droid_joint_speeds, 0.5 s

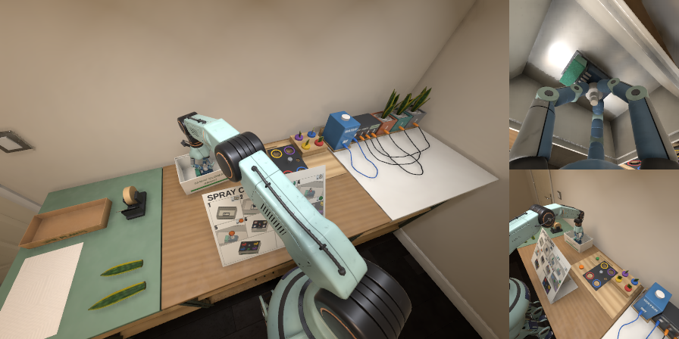R joints -21 66 41 -1 69 96, 652 247 64, 0 0 -100, 27 -96 0, 20, tips 0 -17 145, 16 4 145, -12 15 145. Torso joints 322. Base. Head -18 50. Camera 42 186 709, 61 -20 -77, -31 -95 0

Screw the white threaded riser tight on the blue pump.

[0.00, 0.02, -0.03, 0.00, 0.02, 0.26, 0.97, 0.000, 0.000, 0.000, -0.002, 0.012, 0.003, -0.009, -0.010, 0.000, 0.000, 0.000, 0.000, 0.000, 0.00, 0.00]
